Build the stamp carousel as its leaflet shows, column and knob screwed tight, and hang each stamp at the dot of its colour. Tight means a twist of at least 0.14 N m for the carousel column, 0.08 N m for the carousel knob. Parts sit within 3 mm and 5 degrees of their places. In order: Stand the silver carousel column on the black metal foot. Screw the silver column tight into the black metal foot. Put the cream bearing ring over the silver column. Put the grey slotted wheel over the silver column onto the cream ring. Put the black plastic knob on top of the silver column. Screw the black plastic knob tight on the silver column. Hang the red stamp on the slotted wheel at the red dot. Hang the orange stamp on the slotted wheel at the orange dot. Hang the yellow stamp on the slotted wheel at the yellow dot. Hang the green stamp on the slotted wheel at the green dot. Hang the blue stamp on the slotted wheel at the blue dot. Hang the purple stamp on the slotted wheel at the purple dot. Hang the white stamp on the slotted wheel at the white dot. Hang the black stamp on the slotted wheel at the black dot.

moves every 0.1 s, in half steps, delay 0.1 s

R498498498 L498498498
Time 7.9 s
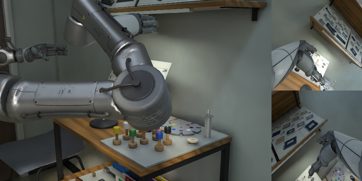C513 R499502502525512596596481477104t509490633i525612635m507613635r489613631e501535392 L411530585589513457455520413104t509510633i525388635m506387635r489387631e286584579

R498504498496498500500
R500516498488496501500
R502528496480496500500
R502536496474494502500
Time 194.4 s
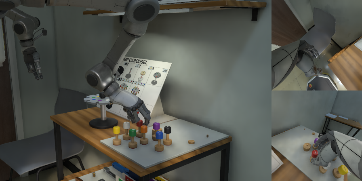C513 R502590525530591527577493437039t514524634i526579635m507579635r489543571e501484486 L382560612537586463537451421049t513482634i526416636m507416636r489457572e302457623

Rt502511500i500489500m500490500
Rt502510500i500489500m500489500
Rt500501500i499499500m500499500
Rt500506498i499498499m500500499r500500498
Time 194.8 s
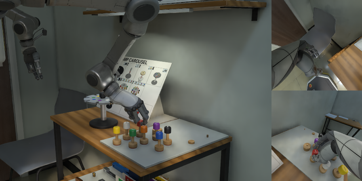C513 R502590525530591527577493437019t516533635i526568636m507568635r489543571e501484486 L382560612537586463537451421049t513482634i526416636m507416636r489457572e302457623

Rt501512496i498496498m500499498r500500497
R500484498498500500500t501513496m500496498r500500497
R500456498498500502500t501512496i499492498m500494498r500500497
R497428508496500504500t500511497r500500497
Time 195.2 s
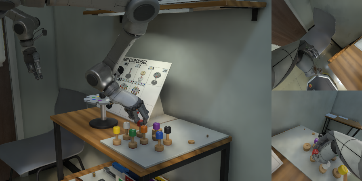C513 R502589525530592527577493437017t516535634i525569635m507569634r489543568e501483486 L382560612537586463537451421049t513482634i526416636m507416636r489457572e302457623

R492414523495496506500t500511497r500500497
R485426549495492506500t500511497r500500497
R479454574498486504500t500512497r500501497
R473480592498482502500t500510497i499494498m500496499r500501497
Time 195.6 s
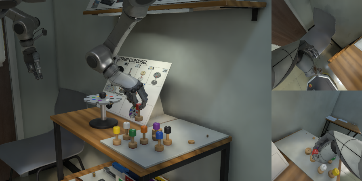C513 R499573532526593525580494440017t516535634i526568635m507567634r489544564e500469488 L382560612537586463537451421049t513482634i526416636m507416636r489457572e302457623

R471492596500482500500t500509497i499495498m500497499
R471498596502482500500t500509497r500501498
R471502594502480500500t500510497i499494498
R471502594502480498500t500512497m500496499r500501499
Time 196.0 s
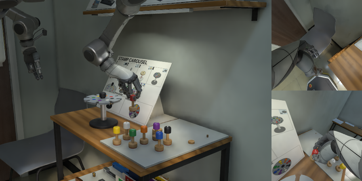C513 R494571551522594527586494450017t516535634i526568635m507568634r489545562e495470498 L382560612537586463537451421049t513482634i526416636m507416636r489457572e302457623

R471500592502482498500t500512496i499493498r500502499
R472498586502484500500t500512496m500495498
R477498574502484500500t500512496
R483500559502488500500t500512496
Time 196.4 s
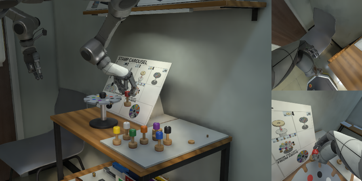C513 R487572574518594529593494463017t516535634i526568635m507567634r489547560e485474511 L382560612537586463537451421049t513482634i526416636m507416636r489457572e302457623

R488498543502490500500t500512496
R491498527t500512496
R495498512t500510498i499494499m499496499
Rt499508498i499495499m499497499
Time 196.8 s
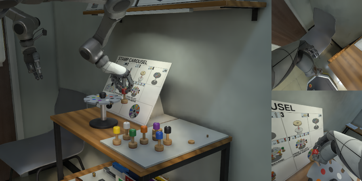C513 R485572583516594531595494468017t516535633i526568635m507567634r489547560e481475514 L382560612537586463537451421049t513482634i526416636m507416636r489457572e302457623

R500498498502498498500t499508498
Rt499508498
Rt499508498
Rt499508498
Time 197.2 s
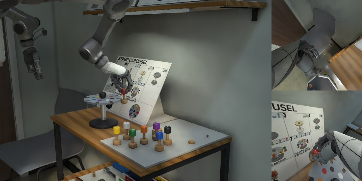C513 R485572583517593531595493469017t516534634i526568635m506567634r489547560e481475514 L382560612537586463537451421049t513482634i526416636m507416636r489457572e302457623

R495498493t499509498
R485500487t499509497
R480500480t499509497
R476500480t499509497
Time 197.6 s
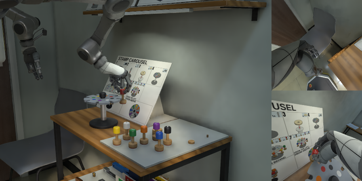C513 R483572581517593532595493469017t516535634i526568635m506567634r489547560e481475514 L382560612537586463537451421049t513482634i526416636m507416636r489457572e302457623

R476500482t499509498
R476500482t499509498
R480502482t499509498
R483506486t499509497
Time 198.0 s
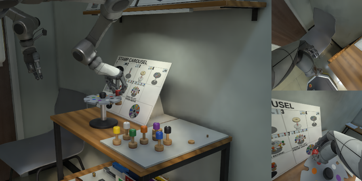C513 R478573578517593532595493469017t516535634i526568635m506567634r489547560e481475515 L382560612537586463537451421049t513482634i526416636m507416636r489457572e302457623

R489506491t498509497
Rt498509497
Rt498509498
R500500498t498509498
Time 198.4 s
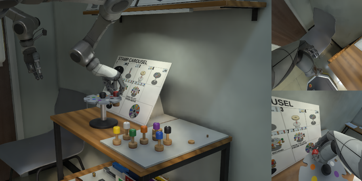C513 R476574577517593532595493469017t516535634i526568635m506567634r489547560e481475515 L382560612537586463537451421049t513482634i526416636m507416636r489457572e302457623

Rt498509498
Rt499504499i500497500m500499500
Rt500500499i500499500m500499500
Rt500499500i500501500m500501500
hold
Rt500499500i500502500m500502500
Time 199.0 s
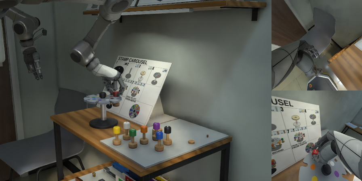C513 R476574577517593531595493469019t516533634i526569636m506568635r489547560e481476515 L382560612537586463537451421049t513482634i526416636m507416636r489457572e302457623

Rm500502500
Rt499495500i500505500m500505500
Rt499494500m500505500r500498505
hold
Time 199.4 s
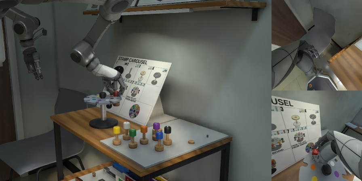C513 R476574577517593531595493469023t515532634i526571636m506571635r489547560e481476515 L382560612537586463537451421049t513482634i526416636m507416636r489457572e302457623

Ri500502500r500499506
Rm501501501r500499506
Rr500499505
R500484496r500498504
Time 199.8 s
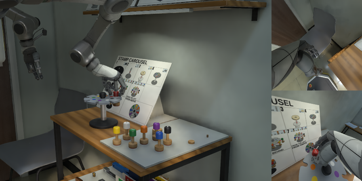C513 R476574577517593531595493469032t515527634i526575636m507575635r489545568e481476515 L382560612537586463537451421049t513482634i526416636m507416636r489457572e302457623

R501458494500502500500
R507450472500506500500
R516468437500512500500r500500501
R524490414502518500500
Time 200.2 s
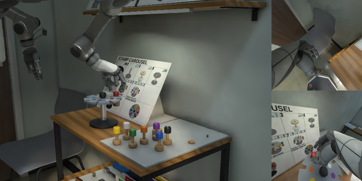C513 R477567575518593531594493467033t515527634i526575636m507575636r489543571e482471513 L382560612537585463537450421049t513482634i526416636m507416636r489457572e302457623

R531502404502522500500
R531508400500522498500
R531512398500522498500
R529512400500524498500
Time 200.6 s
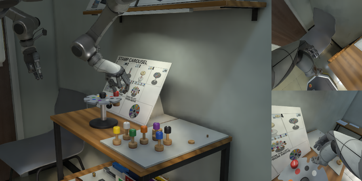C513 R483567556522593530589493454033t515527634i526575636m507575636r489543571e490468504 L382560612537586463537451421049t513482634i526416636m507416636r489457572e302457623

R531512400500524498500
R531514402500522500500
R531514402500522500500
R533516405500520498500e527508448
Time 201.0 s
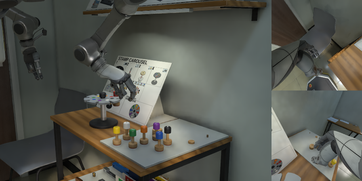C513 R489569535528592527580493440033t515527634i526575636m507575636r489543572e498470493 L382560612537585463537450421049t513482634i526416636m507416636r489457572e302457623

R532520409500516498500e525508448
R530522414500514500500e523508448
R527520424500512500500
R522518438500508498500
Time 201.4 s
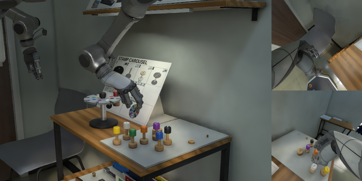C513 R496574516531592524572494431033t515527634i526575636m507575636r489543572e504471481 L382560612537586463537451421049t513482634i526416636m507416636r489457572e302457623

R517518451500506498500
R511512467498504500500
R505504484
hold
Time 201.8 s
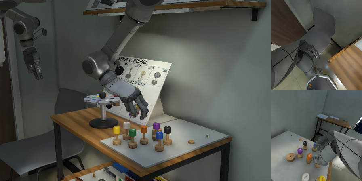C513 R500577505533592522569493428033t515527634i526575636m507575636r489543572e506473474 L382560612537586463537451421049t513482634i526416636m507416636r489457572e302457623

hold
hold
R508520501t499497500i500503500m500503500
R516542505t499495500i500505500m500505500
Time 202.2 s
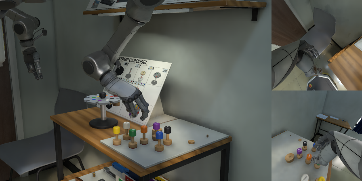C513 R500578505533592522568493427033t515527634i526575636m507575636r489543572e506473474 L382560612537586463537451421049t513482634i526416636m507416636r489457572e302457623

R517548508
R515544507
R512536505
R508524503
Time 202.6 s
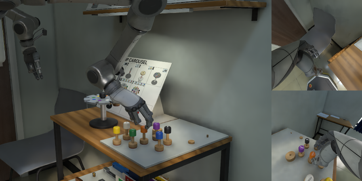C513 R504587507533592522568492427042t514522634i526580636m507580636r489543572e506480475 L382560612537586463537451421049t513482634i526416636m507416636r489457572e302457623

R504512500
hold
hold
hold
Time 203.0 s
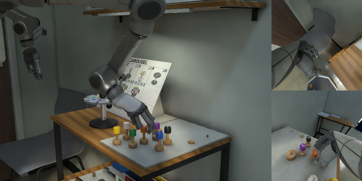C513 R505591508533592522568493427042t514522634i526580636m507580636r489543572e505483476 L382560612537586463537451421049t513482634i526416636m507416636r489457572e302457623

R498496502
R497496506
R498496504
R498498500
hold
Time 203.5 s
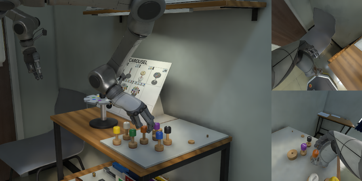C513 R505590509533592522568493427042t514522634i526580636m507580636r489543572e505483476 L382560612537586463537451421049t513482634i526416636m507416636r489457572e302457623

hold
Rt500503500i500497500m500498500
Rt501506500i500494500m500494500
Rt501509501i500491500m500491500
Rt502510501i500489500m500489500
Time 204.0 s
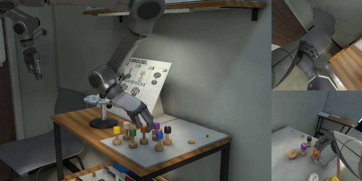C513 R505590509533592522568493427035t514526634i526576636m507576636r489543572e505483476 L382560612537586463537451421049t513482634i526416636m507416636r489457572e302457623

Rt502511500i500489500m500489500
Rt501505500i500493500m500494500
Rt500502499i500498499m499498499
Rt501508497i499497498m499496497r500500499
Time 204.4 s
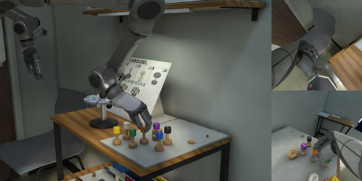C513 R505590509533592522568493427019t515532635i526566636m507568637r489543572e505483476 L382560612537586463537451421049t513482634i526416636m507416636r489457572e302457623

Rt501514496i499495498m499494497r500500497
Rt502517495i499494498m500493497
R500494498t501515495r500500497
R500468498500500502500t501510497i499496499m500495498r500500497
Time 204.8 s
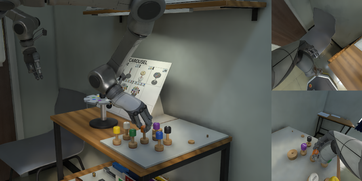C513 R505590509533592522568493427016t516534634i526566635m507567635r489543569e505483476 L382560612537586463537451421049t513482634i526416636m507416636r489457572e302457623

R500438500498500504500t500510498r500500497
R497418516495494506500t500510498i499495499m500494498r500500497
R494416540495486506500t501512496i499494498r500501497
R490438569498476504500t501514496m500493497r500501497
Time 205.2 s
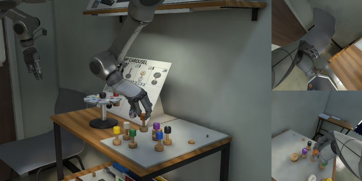C513 R504577511529593521571493430017t516534635i526566636m507568635r489543565e506473475 L382560612537586463537451421049t513482634i526416636m507416636r489457572e302457623

R484470591498468502500t500512496r500501497e479472552
R481488603500464500500t500510497i499495498m500494497r500501497
R480494607500462500500t500510497m500494498
R478498604502462500500t500512497r500501499
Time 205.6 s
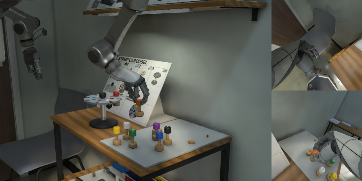C513 R501571532523594526585493449017t516534634i526566635m507567635r489545561e502466484 L382560612537586463537451421049t513482634i526416636m507416636r489457572e302457623

R478500604502462500500t501514496m499493498r499502499
R481500603502462500500t501515496i498494499m499493497
R481500603502462500500t500514496
R481500603502462500500t500514496
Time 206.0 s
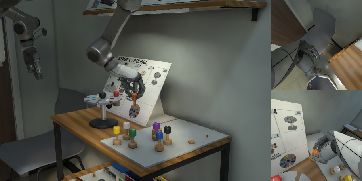C513 R496571555515594530596493474016t516534634i526566635m506567635r489547560e497466495 L382560612537586463537451421049t513482634i526416636m507416636r489457572e302457623

R478498604502462500500t500514496i499493498
R475496602502464500500t500514496
R467496597504464500500t500514496
R450498586504464500500t500514496
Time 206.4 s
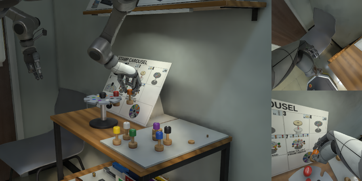C513 R491571579506594533600494501016t516534634i526566636m506567635r488547560e491467504 L382560612537586463537451421049t513482634i526416636m507416636r489457572e302457623

R433498570502466500500t500514496e464508543
R427498550502470500500t500514496
R431498532502474500500t500514496
R442498515502480500500t499514496
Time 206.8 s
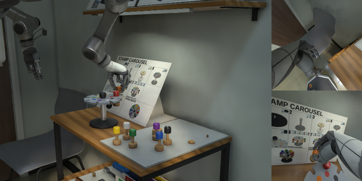C513 R477571593498594534597494524016t516534634i526566636m506567635r488547560e484469512 L382560612537586463537451421049t513482634i526416636m507416636r489457572e302457623

R457500504502484500500t499509497i499496498m500495498
R476500498t499509497
R488500497502496500500t499510497
Rt499510497i499496499
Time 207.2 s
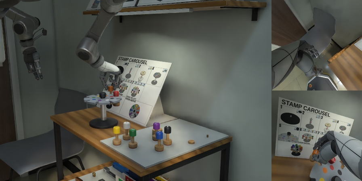C513 R469571595495594534594493533017t516534634i526566635m506567635r488547560e481468514 L382560612537586463537451421049t513482634i526416636m507416636r489457572e302457623

Rt499510497
Rt498510497
Rt498510498
R499498494t498510498
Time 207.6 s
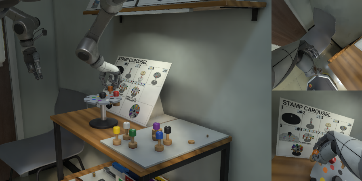C513 R469571595494594534594493534017t516534634i526566635m506567635r488547560e481468514 L382560612537586463537451421049t513482634i526416636m507416636r489457572e302457623

R495500486496500500500t498510498
R494504475494500501500t498510497
R493504471496500502500t498510497
R493502469496500500500t498510497
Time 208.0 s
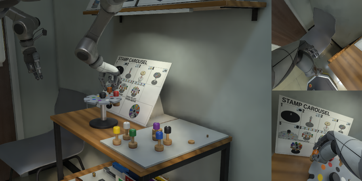C513 R468572592494595532594495534017t516534634i526566635m506567635r488547560e482468514 L382560612537586463537451421049t513482634i526416636m507416636r489457572e302457623

R493500469t498510497
R493500471t498510497
R494504477t497510497
R497506484t497510497
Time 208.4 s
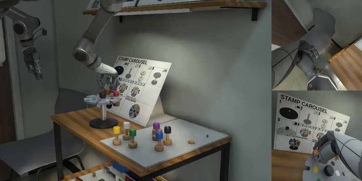C513 R467573586494595531594494534017t516534634i526566635m506567635r488547560e483467513 L382560612537586463537451421049t513482634i526416636m507416636r489457572e302457623

R499506490t497510497
Rt497510497
R498498496t497510497
Rt497511497i499495499m500494498
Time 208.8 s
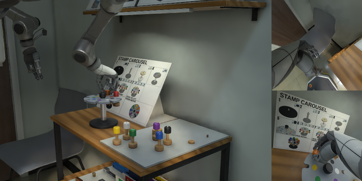C513 R466574585494595530594495534017t516534634i526566635m506567635r488547560e483468512 L382560612537586463537451421049t513482634i526416636m507416636r489457572e302457623

Rt498509498i499496499m500495499
R500500496t499503499i500498499m500498499
Rt500499500i500501500m500500499
Rm500501500
Rt500499500i500501500m500501500
Rt500499500i500501500m500501500
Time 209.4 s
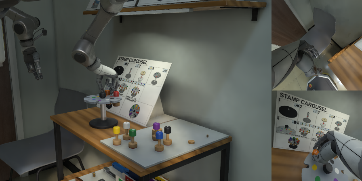C513 R466574585494595530594495534020t516533634i526568636m506568635r488547560e483468512 L382560612537586463537451421049t513482634i526416636m507416636r489457572e302457623

Rt500497500i500503500m500503500
Rt499493500i500507500m500506500r500499503
Rt499494500r501497507
Rt499497500r501497507
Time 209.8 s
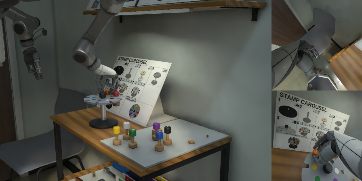C513 R466574584494595530594495534029t515528634i526573635m507573635r488546561e483468512 L382560612537586463537451421049t513482634i526416636m507416636r489457572e302457623

Rr501498507
Rr500499505
R500492498
R500470496
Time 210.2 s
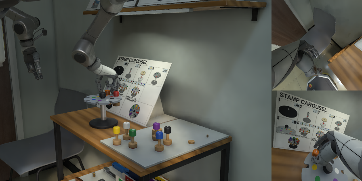C513 R466574584494595530594495534033t515526634i526575635m507575635r490543569e483468512 L382560612537586463537451421049t513482634i526416636m507416636r489457572e302457623

R501448486502504500500
R502458456502516500500
R505480426502528500500
R506498412502534498500
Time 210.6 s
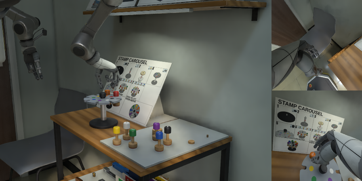C513 R467566579497595532596494527033t515526634i526575635m507575635r489543571e486461508 L382560612537585463537450421049t513482634i526416636m507416636r489457572e302457623

R506508408502536498500e511510489
R508510408502536498500e513514487
R508510408502538498500e515518485
R509510406502538498500e515522485
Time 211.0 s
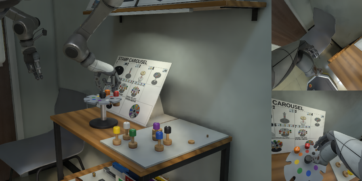C513 R469567562505594534600493504033t515526634i526575635m507575635r489543571e488463506 L382560612537586463537451421049t513482634i526416636m507416636r489457572e302457623

R511510407502536498500
R511510407502536498500
R509512406502538498500
R509512406502538498500
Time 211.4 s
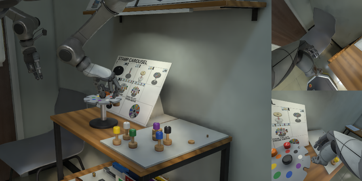C513 R472569540516593533596493474033t515526634i526575635m507575635r489543571e493469500 L382560612537586463537451421049t513482634i526416636m507416636r489457572e302457623

R509514404502536498500
R509518402502534498500
R511522403502532500500
R510524411502526500500
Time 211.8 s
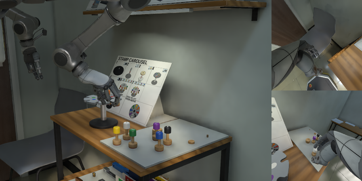C513 R474571523524592531588493453033t515526634i526575635m507575635r489543571e497475495 L382560612537586463537450421049t513482634i526416636m507416636r489457572e302457623

R509524423500520498500
R508520438500516498500
R506516454500510500500
R503508472500506500500
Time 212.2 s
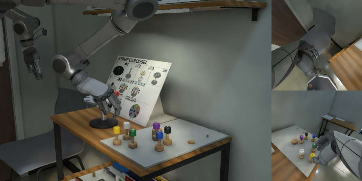C513 R476576506529591528579493440033t515526634i526575635m507575635r489543571e501482487 L382560612537586463537451421049t513482634i526416636m507416636r489457572e302457623

R501502488
hold
hold
R508520505t500499500i500501500m500501500
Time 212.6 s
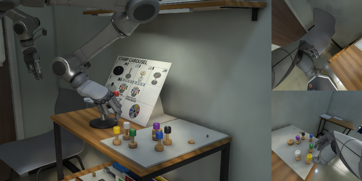C513 R476578503530592527578493438033t515526634i526575635m507575635r489543571e502483485 L382560612537586463537451421049t513482634i526416636m507416636r489457572e302457623

R513540509t499495500i500504500m500505500
R515546509i500505500
R515542509
R511536507
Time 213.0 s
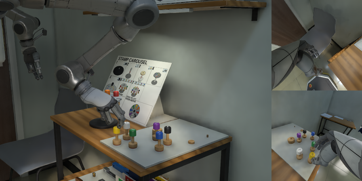C513 R479586505530592527578493437041t514522634i526579635m507579635r489543571e501487485 L382560612537586463537451421049t513482634i526416636m507416636r489457572e302457623

R508526505
hold
R500502498
hold
